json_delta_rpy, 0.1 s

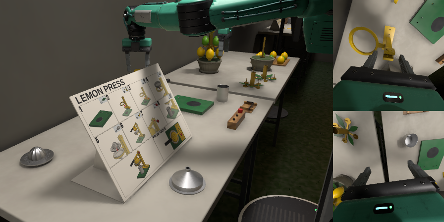R 495 -230 223, 0 0 -100, 0 100 0, 110. L 738 229 212, 0 0 -100, -94 -34 0, 64. Base. Camera 158 1221 500, 38 -84 -39, -91 -41 0

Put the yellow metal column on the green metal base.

{"left": {"position": {"x": 0.2, "y": -0.3, "z": -6.1}, "rotation": {"roll": 0.1, "pitch": -0.1, "yaw": -0.2}}}
